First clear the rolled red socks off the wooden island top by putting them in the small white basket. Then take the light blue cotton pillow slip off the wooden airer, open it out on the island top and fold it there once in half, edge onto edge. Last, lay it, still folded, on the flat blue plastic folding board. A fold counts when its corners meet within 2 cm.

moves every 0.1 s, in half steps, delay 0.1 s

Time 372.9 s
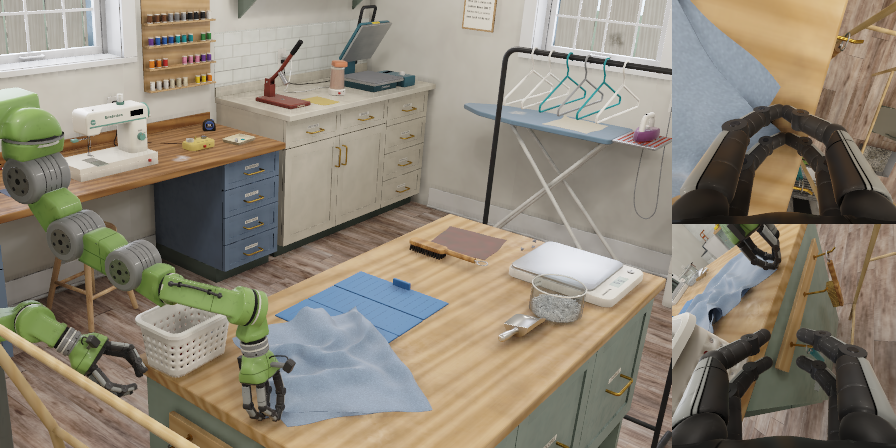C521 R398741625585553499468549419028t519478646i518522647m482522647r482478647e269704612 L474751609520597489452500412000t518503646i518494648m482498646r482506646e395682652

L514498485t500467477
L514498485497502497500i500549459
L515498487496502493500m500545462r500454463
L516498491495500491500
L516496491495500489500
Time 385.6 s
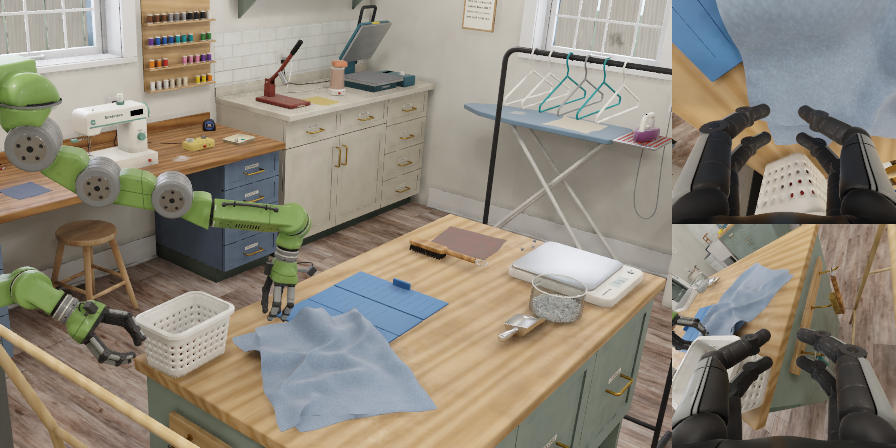C521 R398721625585553499468549419028t519478646i518522647m482522647r482478647e269684612 L470741703483598490534496406031t518523646i518476647m482477646r482523646e406659698

L477532471
L485526486504502501500
L492524494
L495520497500500500500
L496516499
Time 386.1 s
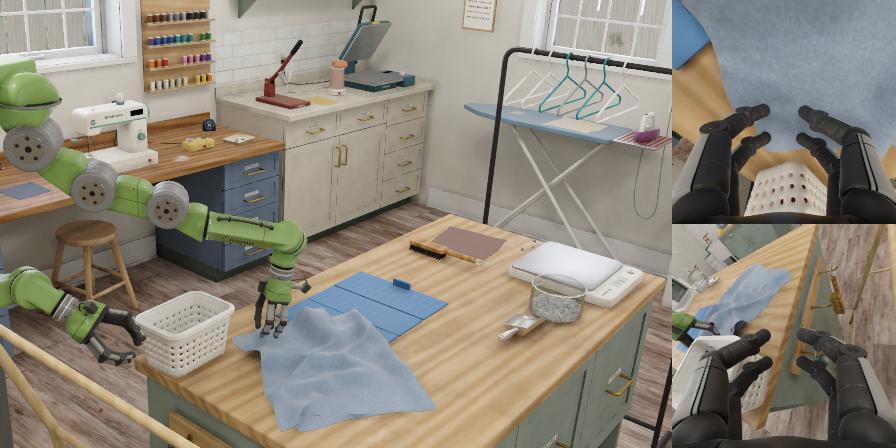C521 R398721625585553499468549419028t519478646i518522647m482522647r482478647e269684612 L467748699480598493533500406031t518523646i518476647m482477646r482523646e406662695

L496512499
hold
Li500501500
L496500499
hold
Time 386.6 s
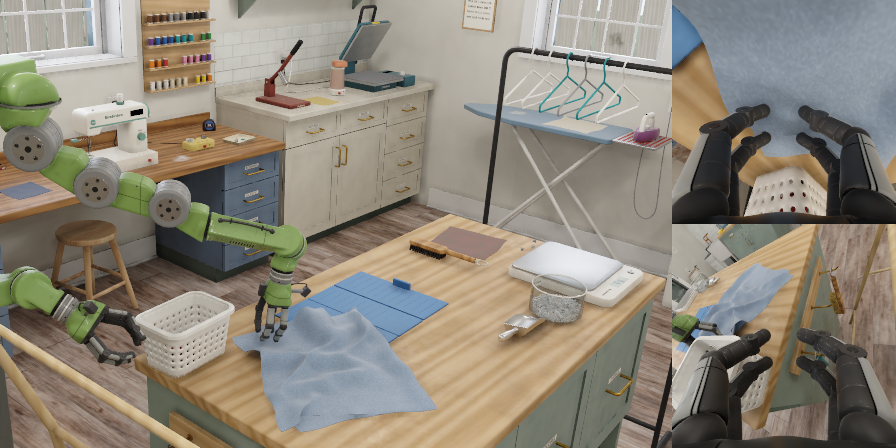C521 R398721625585553499468549419028t519478646i518522647m482522647r482478647e269684612 L467750699481598493534500406030t518523646i518477647m482477646r482523646e407662695

hold
L495500506499502498500
L494500514501504498500
L492500523501504496500
L492498529501506496500
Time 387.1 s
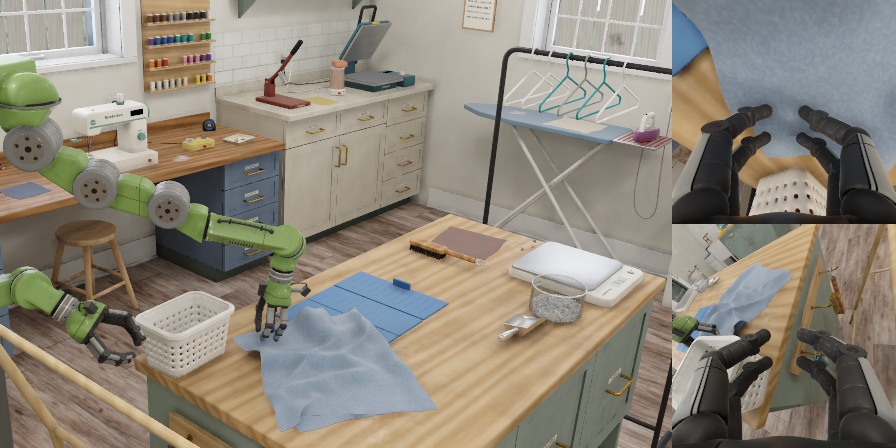C521 R398721625585553499468549419028t519478646i518522647m482522647r482478647e269684612 L467750701482598494532500405028t518523646i518479646m482477646r482523646e405664696

L491498534502508493500
L492500536502508493500i500496501e478528511
L491500534502508493500e481524512
L493498531503508495500i500496501e487516512
L495498533503508495500i500495501e489510512
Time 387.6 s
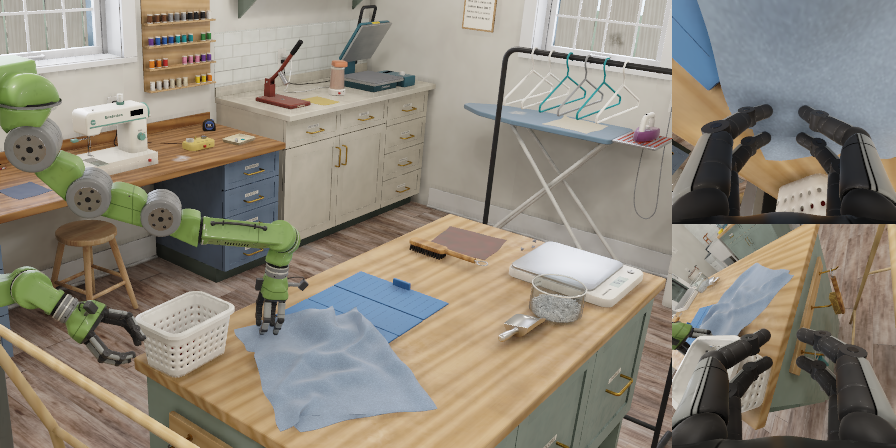C521 R398721625585553499468549419028t519478646i518522647m482522647r482478647e269684612 L466750710487599497525500403029t518523646i518478646m482477646r482523646e400670699

L495500533501508496500i500496501e491510513
L497500526501506496500
L497500520501504496500i500496501
L495498512
hold
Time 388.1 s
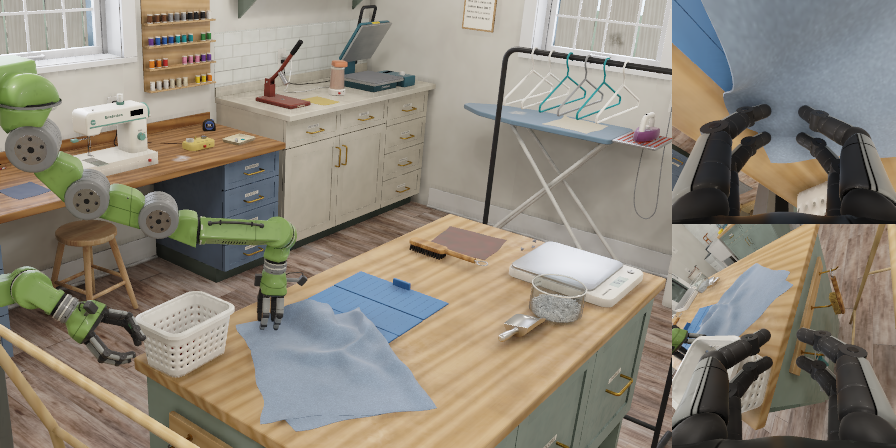C521 R398721625585553499468549419028t519478646i518522647m482522647r482478647e269685612 L466751716491600498520500402029t518523646i518478646m482477646r482523646e398672701

Li500495501
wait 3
Li500496501
hold
L498492501
L498480501
L496466499i500499500
L495458497500502500500i500503499
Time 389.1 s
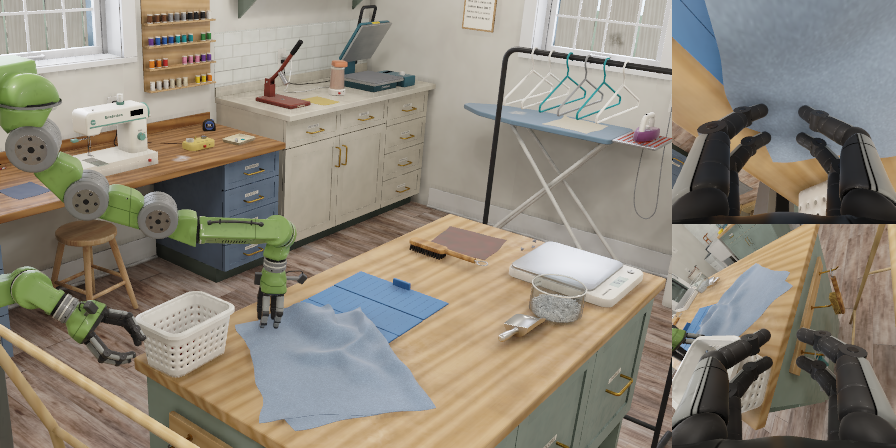C521 R398721625585553499468549419028t519478646i518522647m482522647r482478647e269685612 L466748716491600498521500402034t518523646i518473647m482477646r482523646e397672701

L494464500
hold
hold
hold
L498498499
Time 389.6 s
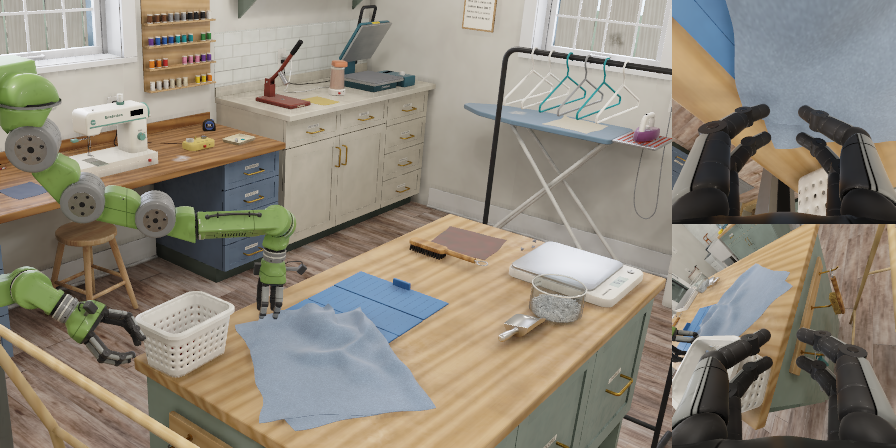C521 R398721625585553499468549419028t519478646i518522647m482522647r482478647e269685612 L466743716491600498520500402031t518523646i518476646m482477646r482523646e396671701

hold
hold
L498496499
hold
L498498499
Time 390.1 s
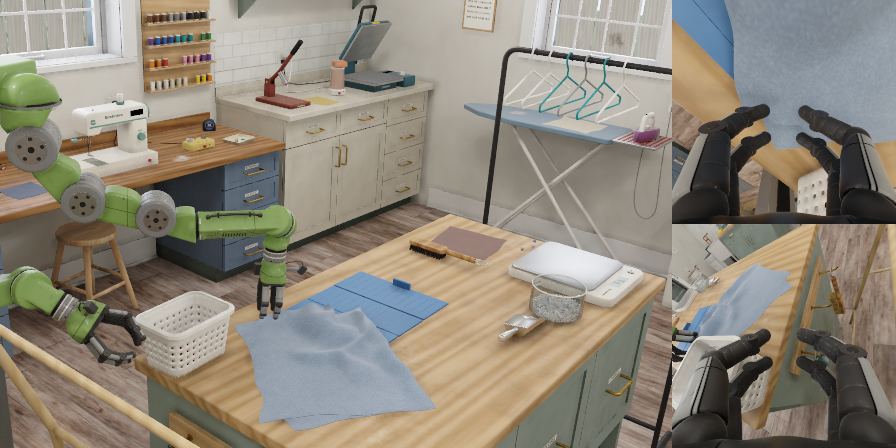C521 R398721625585553499468549419028t519478646i518522647m482522647r482478647e269685612 L466743716491600498520500402031t518523646i518476646m482477646r482523646e396671701

hold
hold
L487492500500512500500t500504500i500496500m500496500r500504500
L475488501500524500500t500510500i500491500m500490500r500510500
L469492501500532500500t500515500i500485500m500485500r500515500
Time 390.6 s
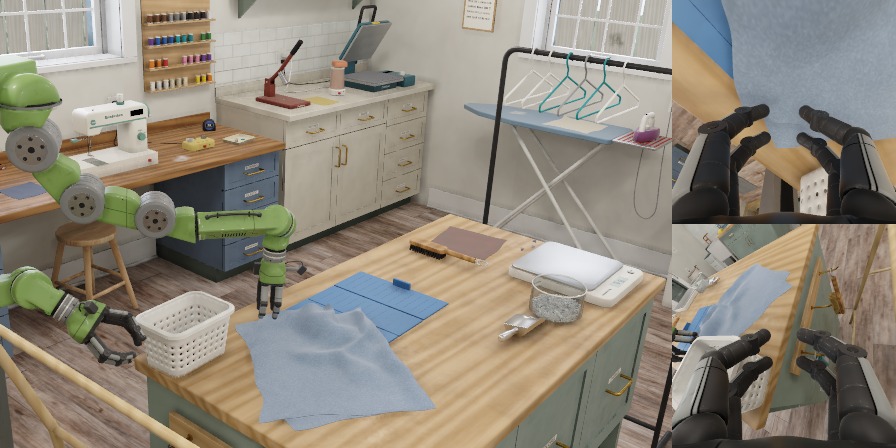C521 R398721625585553499468549419028t519478646i518522647m482522647r482478647e269685612 L464742716490600499512500401038t518527646i518473646m482474646r482526647e394673700

L468494503500532500500t500517500i500482500m500482500r500518500
L468496503500534500500t500518500i500481500m500481500r500519500
L466496504501536502500t500517500i500482500m500482500r500518500
L467498501501536502500i500488500
L469498501501532502500
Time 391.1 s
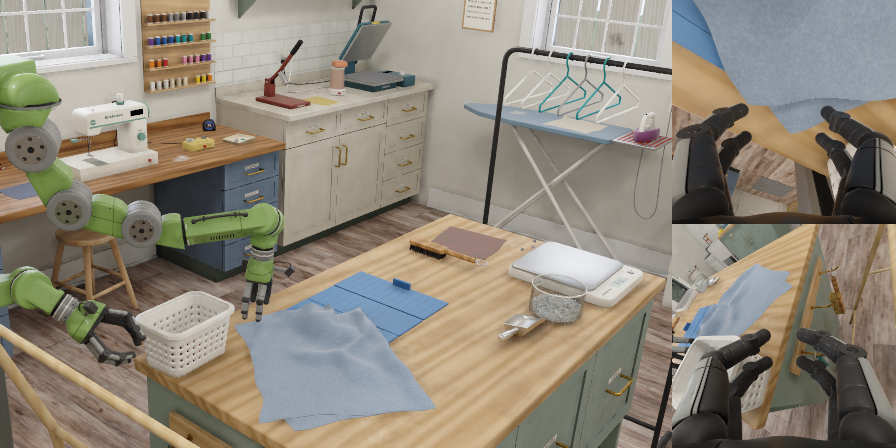C521 R398721625585553499468549419028t519478646i518522647m482522647r482478647e269685612 L456741717491600502481501402089t518553646i518448647m482448647r482552647e386679699

L473498502499528502500
L478496502498522501500
L486498502500512500500
hold
L498498499
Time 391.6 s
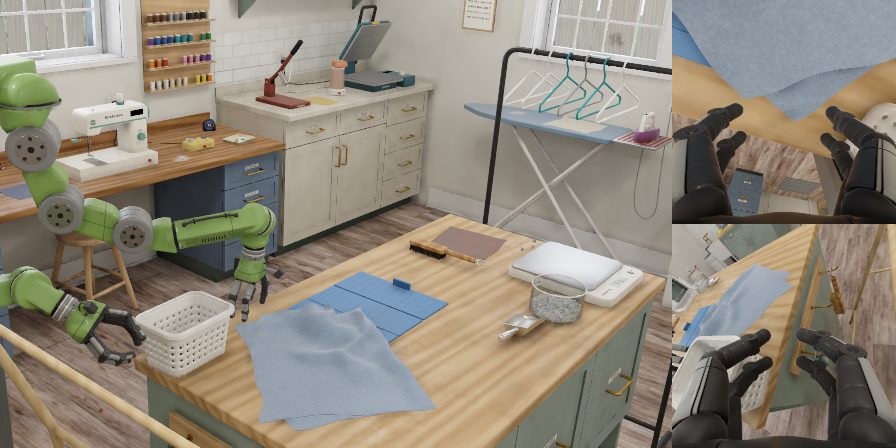C521 R398721625585553499468549419028t519478646i518522647m482522647r482478647e269685612 L452741718491599504465500406092t518554646i518446647m482446647r482554647e382682698

hold
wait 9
L498498501
hold
hold
L496498501
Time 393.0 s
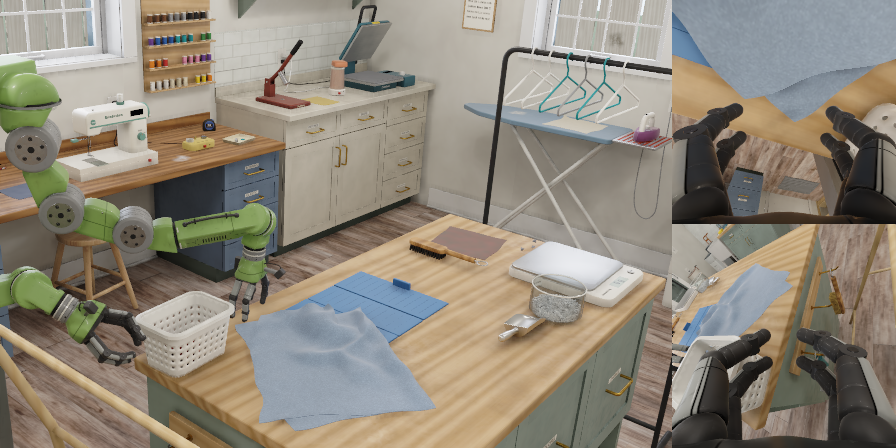C521 R398721625585553499468549419028t519478646i518522647m482522647r482478647e269685612 L452741717490599504465500406092t518554646i518446647m482446647r482554647e383681698

hold
hold
L498504499t500505500i500495500m500495500r500505500
L499512496
L498522494500498500500
L500526494i500498500m500498500
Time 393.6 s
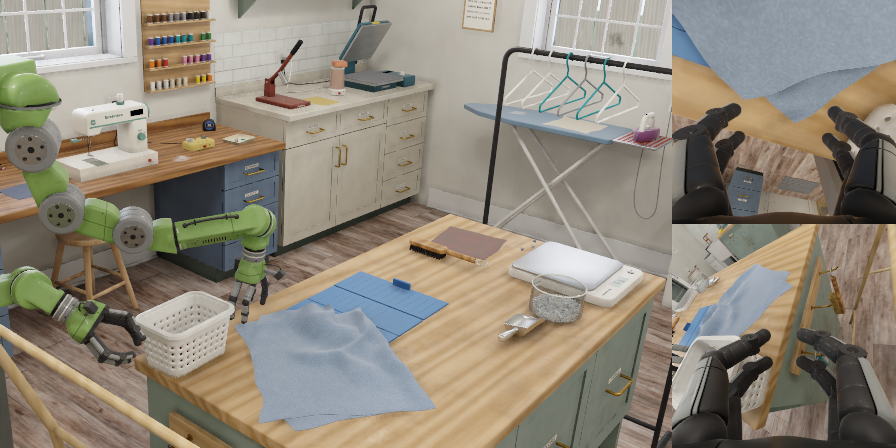C521 R398721625585553499468549419028t519478646i518522647m482522647r482478647e269685612 L452743717490599504466500406100t518558646i518442647m482442647r482558647e383682698

L498526494
L499520496
L498518499
L498514499
L496510499
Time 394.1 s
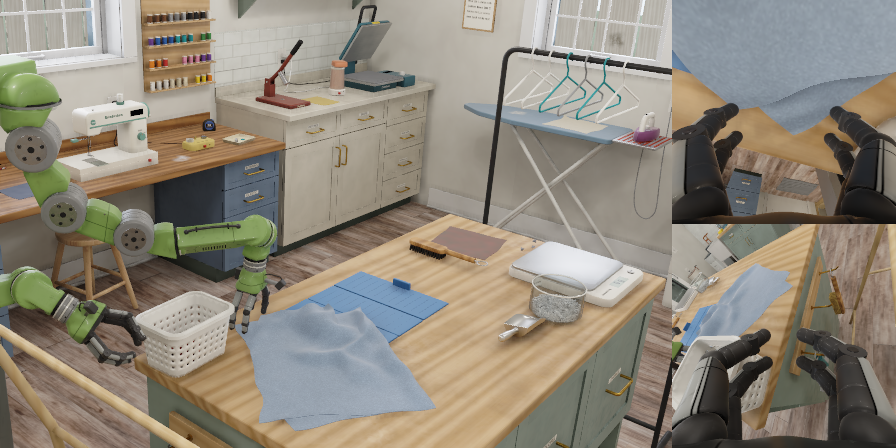C521 R398721625585553499468549419028t519478646i518522647m482522647r482478647e269685612 L453750716490599504466500406102t518559646i518441647m482441647r482559647e383683698

L496506501
hold
hold
L498500499
hold
hold
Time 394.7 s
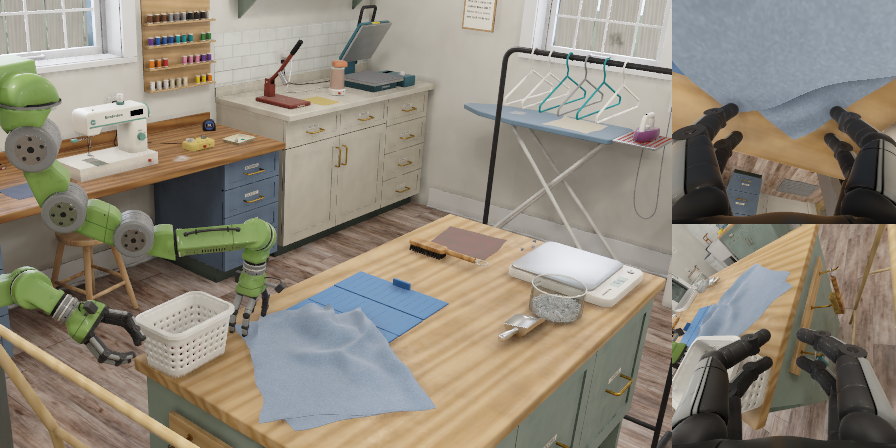C521 R398721625585553499468549419028t519478646i518522647m482522647r482478647e269685612 L453751716490599504466500406102t518559646i518441647m482441647r482559647e383684698

L493500498500494500500t500496500i500503500m500502500r500498500
L488500495500488500500t500490500i500508500m500508500r500492500
L488500493498486501500t500488500i500512500m500512500r500488500
L488500493498486501500t500497500i500502500m500501500r500499500
L488500493500484500500t500488500i500522500m500520500r500480500
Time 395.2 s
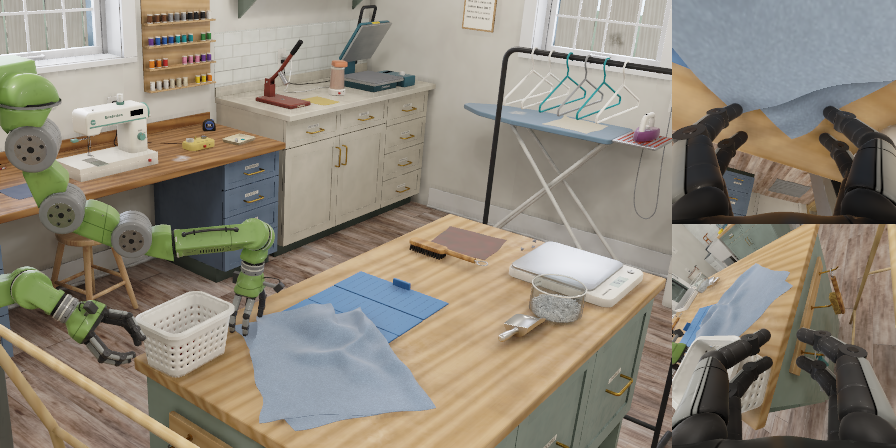C521 R398721625585553499468549419028t519478646i518522647m482522647r482478647e269685612 L451751715490599503475500403086t518549646i518447646m482450647r482550647e382684698

L487500491500482500500t500474497i500542494m500540493r500460493
L487500491498482501500t500463493i500556486m500554485r500446485
L487500491498482501500t500467491i500545484m500542484r500458484
L490498493500482500500t500475492i500526489m500524490r500476490
L490498493500482500500t500489499i500505501m500507500r500493500
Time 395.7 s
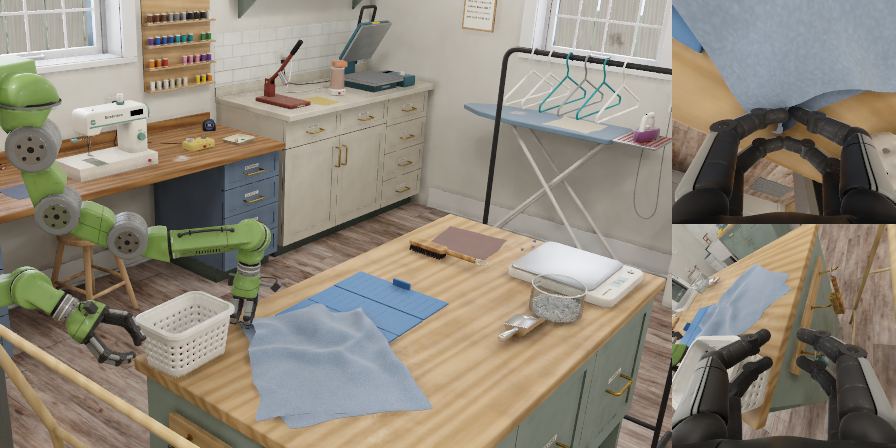C521 R398721625585553499468549419028t519478646i518522647m482522647r482478647e269685612 L449751713490599501490500400000t518513640i518498635m482494637r482505637e379685697

L493496496500488500500t500497502i500495506m500499504r500501504
Lt500499502i500494506m500497504r500503504
Lt500497501i500496505m500499503r500501503
Lt500499502i500497504m500500503r500500503
Lt500500501i500497503m500499502r500501502
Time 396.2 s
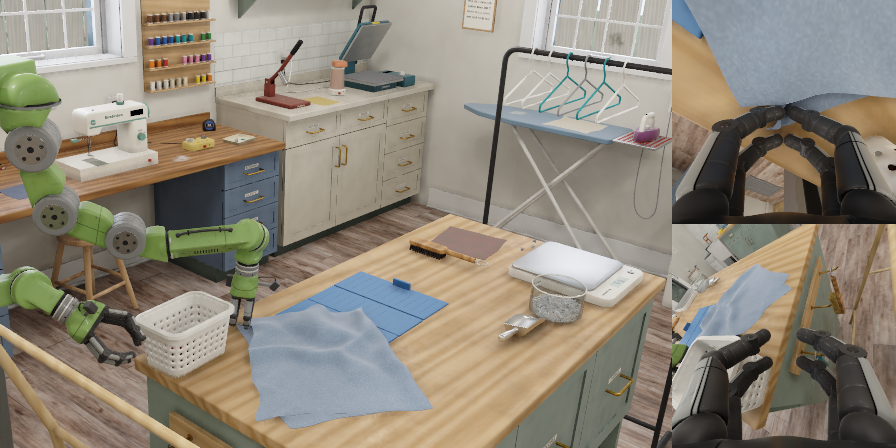C521 R398721625585553499468549419028t519478646i518522647m482522647r482478647e269685612 L448751713490599501496500400001t518510644i518493643m482492643r482508643e379685697

Lt500501501i500496502m500498502r500502502
Li500497502
Li500497502m500498501r500502501
Lt500501501i500497502m500498501r500502501
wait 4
L498496499
L498492499
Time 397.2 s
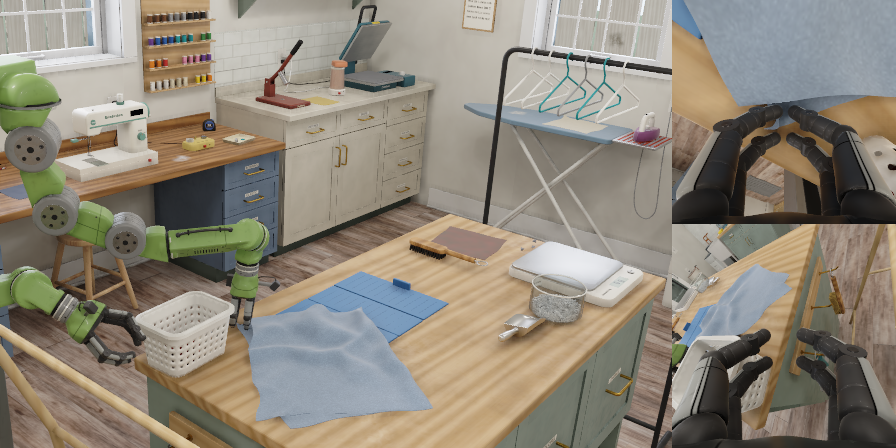C521 R398721625585553499468549419028t519478646i518522647m482522647r482478647e269685612 L448751713490599501496500400005t518512646i518491645m482489646r482511646e379685697

L498492499
L496492501t500506501i500492501m500493501r500507501
L496494501t500512501i500487501m500488501r500513501
Lt500516501i500483501m500483501r500517501
Lt500518500i500482500m500481500r500519500
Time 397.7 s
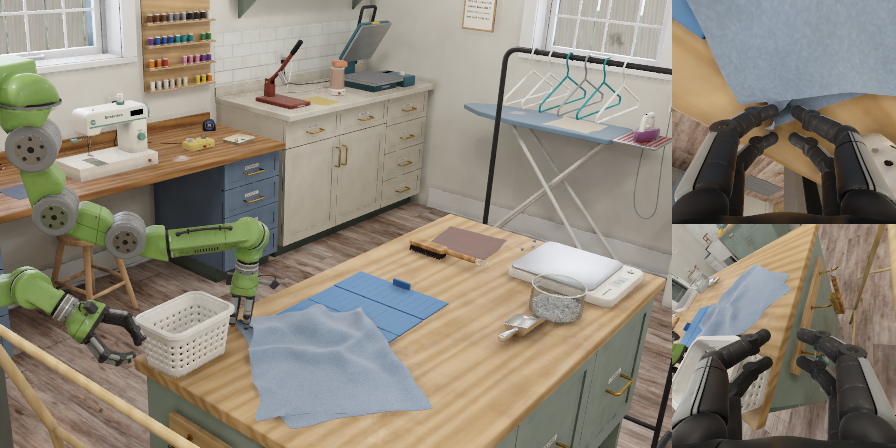C521 R398721625585553499468549419028t519478646i518522647m482522647r482478647e269685612 L448750713490599500496500400023t518520647i518481647m482481647r482519647e379685697

Lt500518500i500481500m500481500r500519500
Lt500518500i500481500m500481500r500519500
Lt500488500i500511500m500511500r500489500
Lt500488500i500512500m500512500r500488500
Lt500489499i500512499m500512499r500488499
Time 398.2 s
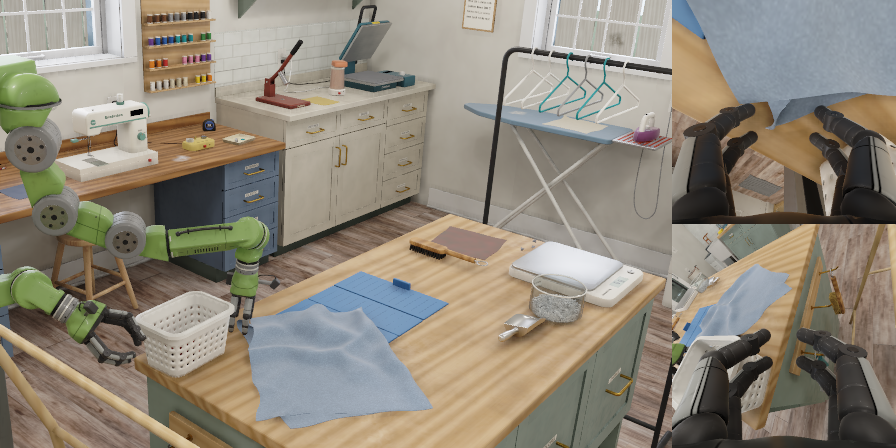C521 R398721625585553499468549419028t519478646i518522647m482522647r482478647e269685612 L448750713490599501496500400052t518534648i518466648m482466648r482534648e379685697

Lt500493499i500508499m500508499r500492499
Lt500493499i500506499m500506499r500494499
Lt500494500i500505500m500505500r500495500
Lt500495500i500505500m500505500r500495500
Lt500499500i500502500m500501500r500499500
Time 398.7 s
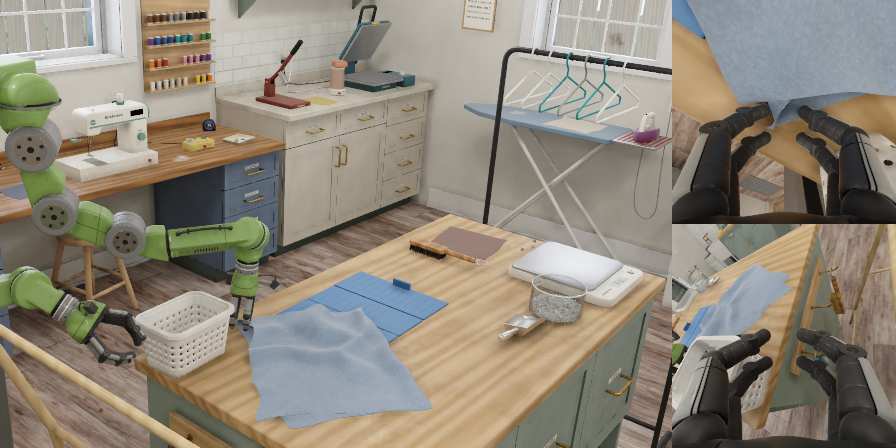C521 R398721625585553499468549419028t519478646i518522647m482522647r482478647e269685612 L448750713490599501496500400027t518521647i518478646m482478646r482522646e379685697

Lt500492498i500510497m500510497r500490497
Lt500498500i500502500m500502500r500498500
Lt500494498i500508498m500508498r500492498
Lt500489496i500515495m500515495r500485495
Lt500502501i500498501m500498501r500502501
